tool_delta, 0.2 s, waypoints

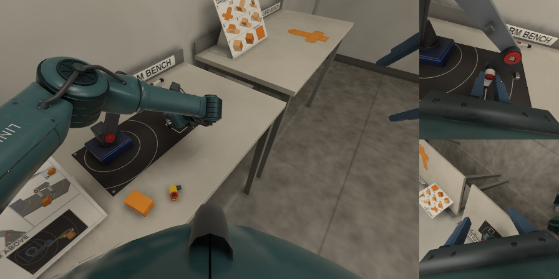R 299 177 272, -2 82 57, 11 56 -82, 85. L -137 437 512, -67 53 53, 62 0 78, 20. Base. Head 0 48. Camera 520, 0 74 67, 100 0 0

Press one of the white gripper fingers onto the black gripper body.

R500500500 L501500502500500500480 B500500500
